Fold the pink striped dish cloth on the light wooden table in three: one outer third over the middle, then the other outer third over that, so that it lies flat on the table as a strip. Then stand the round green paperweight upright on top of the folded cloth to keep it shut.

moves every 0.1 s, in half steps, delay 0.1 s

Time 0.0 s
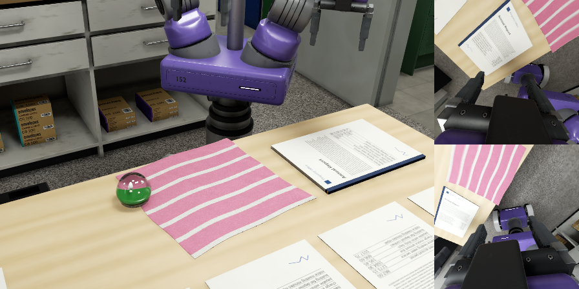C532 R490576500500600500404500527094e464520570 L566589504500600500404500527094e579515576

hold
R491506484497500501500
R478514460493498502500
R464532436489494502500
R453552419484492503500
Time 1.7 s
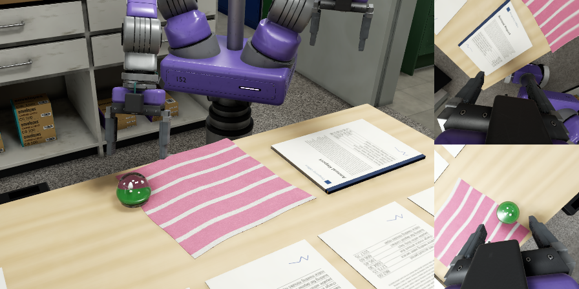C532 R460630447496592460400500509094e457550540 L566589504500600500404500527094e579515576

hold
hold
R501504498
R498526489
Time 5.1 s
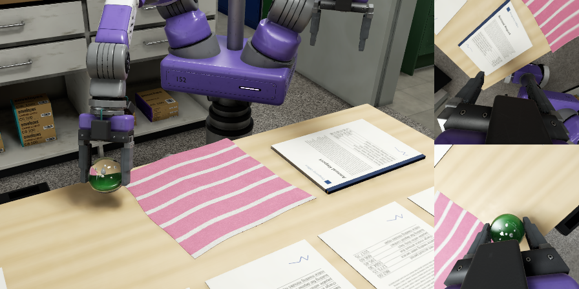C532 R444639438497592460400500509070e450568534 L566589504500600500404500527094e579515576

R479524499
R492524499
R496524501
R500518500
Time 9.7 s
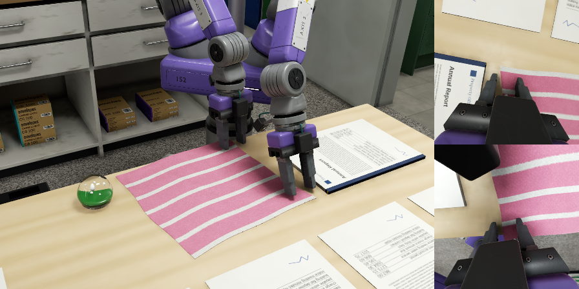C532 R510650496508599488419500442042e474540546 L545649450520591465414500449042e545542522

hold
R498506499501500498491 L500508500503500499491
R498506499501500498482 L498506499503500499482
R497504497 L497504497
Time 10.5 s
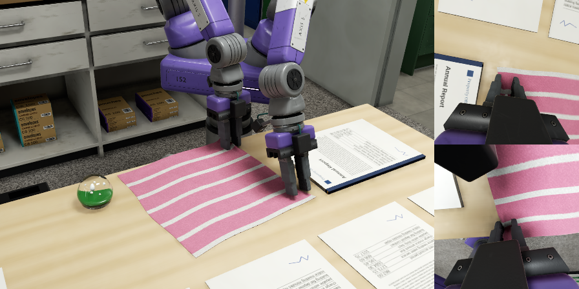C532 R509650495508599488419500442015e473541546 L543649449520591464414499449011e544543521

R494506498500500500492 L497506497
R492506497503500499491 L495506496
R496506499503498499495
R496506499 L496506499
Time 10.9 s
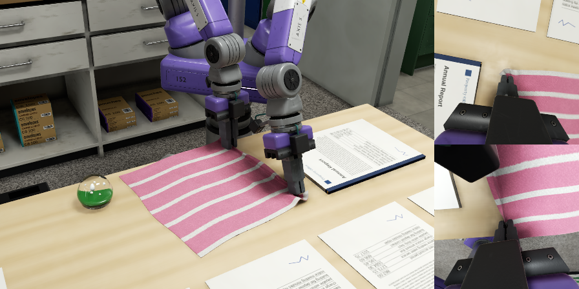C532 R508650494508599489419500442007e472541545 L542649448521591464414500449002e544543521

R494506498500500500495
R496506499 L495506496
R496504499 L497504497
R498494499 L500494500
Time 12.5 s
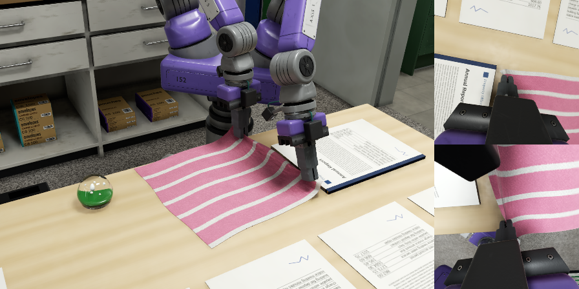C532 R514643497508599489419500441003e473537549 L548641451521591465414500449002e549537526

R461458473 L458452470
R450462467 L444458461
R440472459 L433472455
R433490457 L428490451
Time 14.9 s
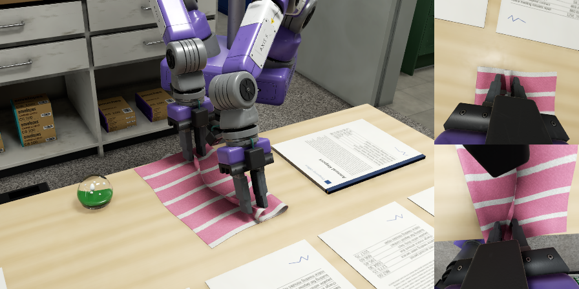C532 R487648479508599488419499441026e458547542 L518647431521591465414500449026e532561514

R469496480 L470496478
R466488475499500497507 L466488477498500499507
R464472476495502496500 L463472478494508498500
R459454477490502492515 L459458477489518496515
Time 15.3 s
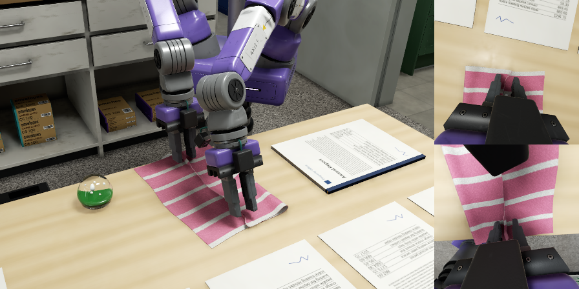C532 R480645474509599487419500442033e454548542 L511644426521591463413500451033e528567513

R439448469483502489500 L439452468481528493500
R415458459479504486500 L418462458477532492500
R419486460483502488500 L421488459480528491500
R441508468488502491500 L445510470486522493500
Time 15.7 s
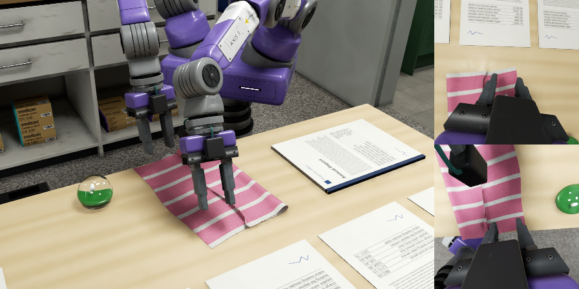C532 R465637466517595475418500443041e441547547 L497637418516583447405500470041e521571514

R474512484493502495500 L472512483491512497500
R491504495
hold
hold
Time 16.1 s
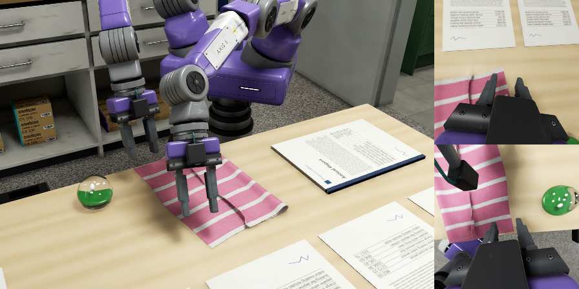C532 R461638464519594472417500444041e438549547 L493638416515581443403500475041e519574514

hold
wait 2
L503500499
hold
hold
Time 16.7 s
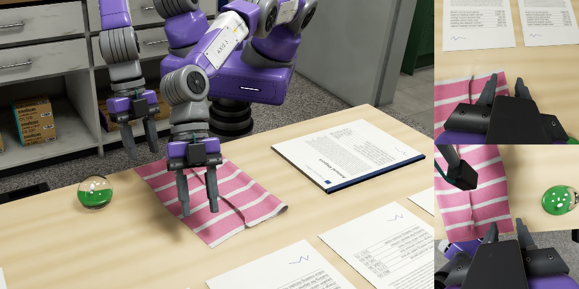C532 R461638464519594472417500444041e438549547 L493638416515581443403500475041e519574514

hold
R499520497 L502518501
R499540496 L504536499
R499548496 L504546499
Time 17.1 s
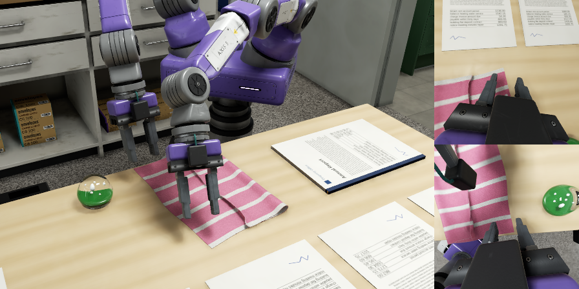C532 R461642464519594472417500444041e439551545 L494642416515581443403500475041e519576514

R501542498 L502540501
R500530500 L502528501
R499522502500500500492 L502520501500500500492
L503510499
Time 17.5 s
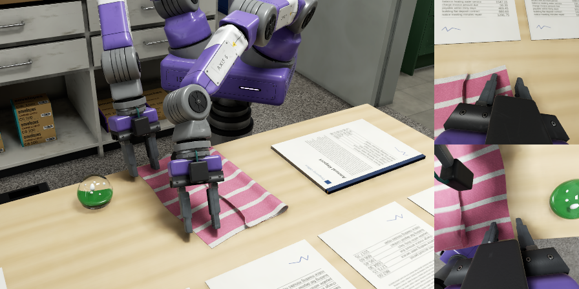C532 R461649463519594471417500444041e438555543 L494648416515581443403500475041e518579514

R501504503500500500483 L502504501500500500483
R506506502 L504504501
R507506505502500501475 L504504501502502501490
R505506504 L508504503
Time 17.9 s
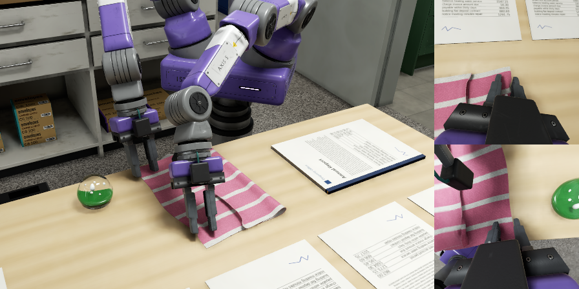C532 R462649464519594472417500444017e439555543 L495648416514581443403500476014e519578514

R503506503500500500492 L508504501500500500493
R505504504500500500492 L508504501500500500493
R505506504 L506504502
R505506504
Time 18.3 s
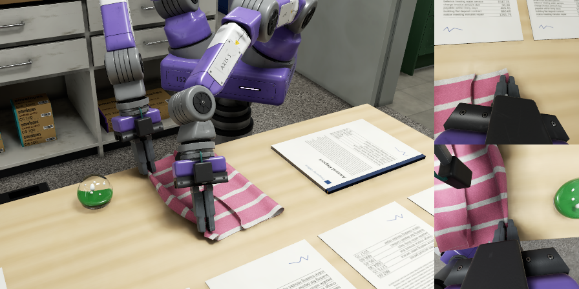C532 R463649465519594471417500444008e439554543 L496648417514581443403500476007e520576514

R505506504 L506504500
R505506504
L506504500
R505506504
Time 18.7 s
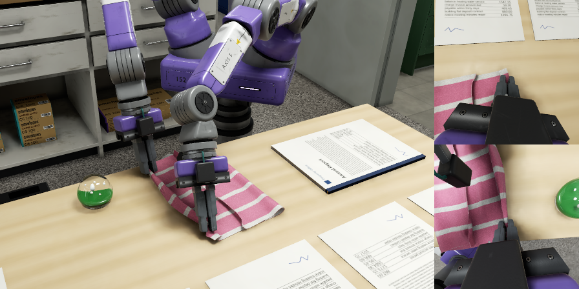C532 R464649465519594471417500444008e440554543 L497648417514581443403500476007e520575514

R505502504 L504502501e506498496
R505490504499498502500 L506490502500496500500e509490499
R505474504 L508476503499492502500
R510460508499500504500 L509462505497490503500
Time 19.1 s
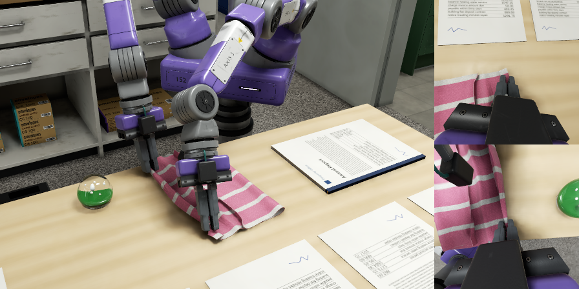C532 R465647466519594471417499444008e440551545 L498646417515581443404499473007e521573514

R514458509499500504500 L512460509497490503500
R509474505499500504500 L509474505499494504500
hold
hold
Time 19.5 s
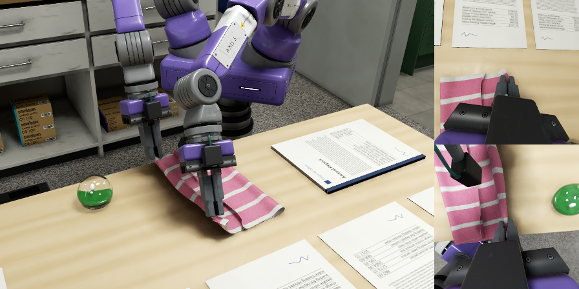C532 R466641467516594470418496444008e442547547 L500641419516580443405496469006e522567515

R500500500
hold
hold
hold
L498500499
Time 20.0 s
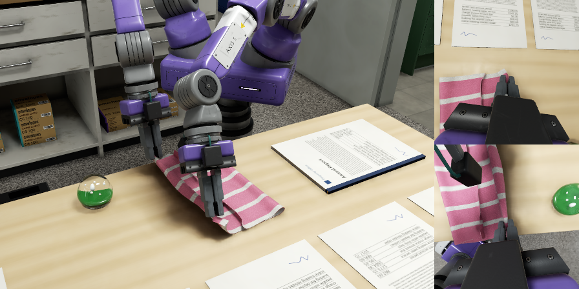C532 R466641467516594470418496444008e442547547 L499641418516580443405496469006e522568515

hold
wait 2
R517480511497500501500 L515482512499494502500
R534462523496500505500 L532464522496488505500
R551456535495500507500 L548458532495486507500
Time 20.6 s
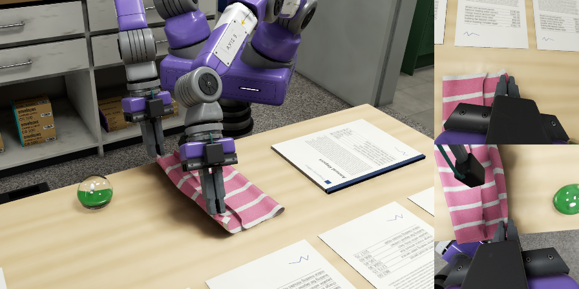C532 R470637469515594469418494444008e445542549 L503637421517580442407494465006e523561517

R560468541495500507500 L556470539497484508500
R565488543495500507500 L560488541497482508495
R565504543495500507500 L560502541497482508500
R557520537495500507500 L554518534497484508500
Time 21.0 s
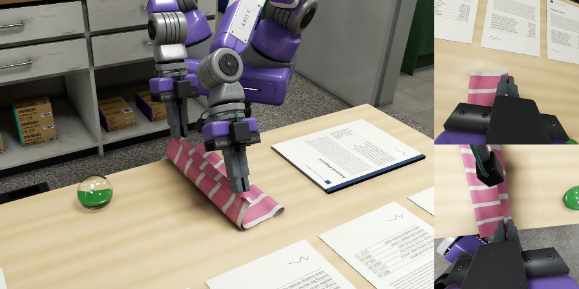C532 R483634478510593465418488444008e456533554 L515634429520579443412488454004e527548523

R546532531497500508500 L543530528497484508500
R532538522498500506500 L529536521498486506500
R522538514496500505500 L521536514500488506500
R512538509 L512534509
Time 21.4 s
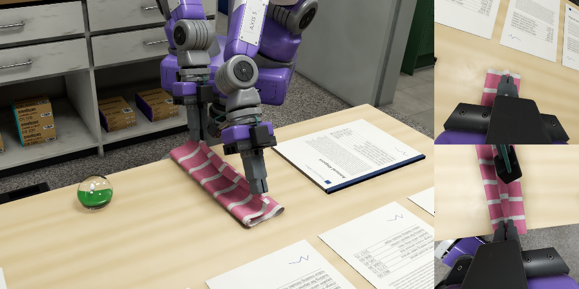C532 R491641484506593463419483444008e469532553 L522641434521580443418483445002e525547524

R507532505500500500518 L507532505500498500524
R503520503 L501520503
L502506501
hold
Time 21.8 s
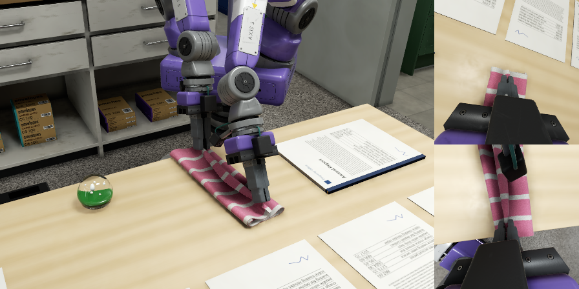C532 R492646484506593463419483445011e472534552 L523645435522580444419483444009e523549523

hold
R500500500
hold
hold
hold
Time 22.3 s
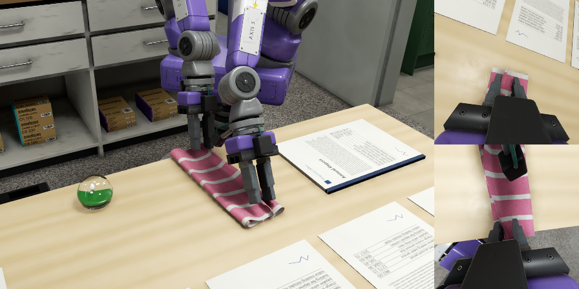C532 R492646484506593463419483444026e472534552 L523645435522580444419483444026e523549523

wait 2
R510500508 L510500508
R522498514 L522498516
R531494520 L530494522
R529488519500502500510 L532490522502500501510
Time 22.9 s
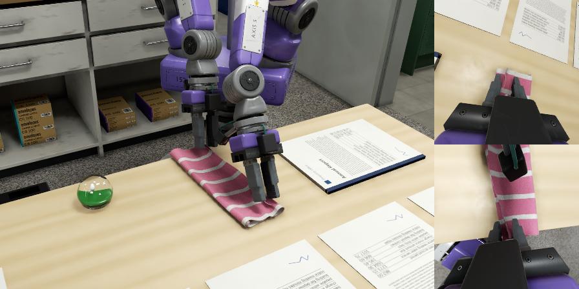C532 R496645487506593463419483444026e476533553 L527644438522580443419483445026e523547525

R505472504498504499500 L530476517506500502500
R474454482499506497528 L527462514511498506528
R444440461498510493500 L531446515520498509500
R422432446499514491540 L539434521526498510533
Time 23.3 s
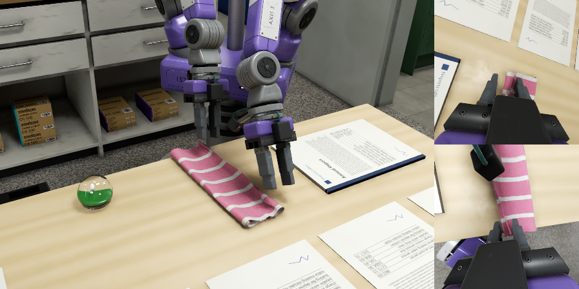C532 R492636484506592461416484449040e469529556 L533637441519585451420484442053e536539526

R410436438497514490532 L550430527526498510500
R405448434497514490536 L553434530526498511523
R400462430498514489500 L557442531528496512500
R399474427498514489511 L562448533528496512509
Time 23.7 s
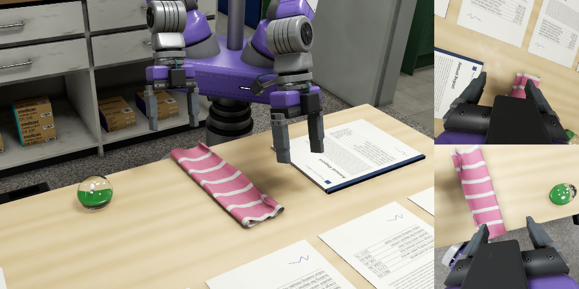C532 R472624470509591459410490458091e451532556 L545623447513594468422489438090e556533530

R397488427497514490500 L567454537528498512500
R399498427496514492500 L569460538528498510500
R399514427497514490500 L573470539528496510500
R402526431497514490500 L571480538526496511500
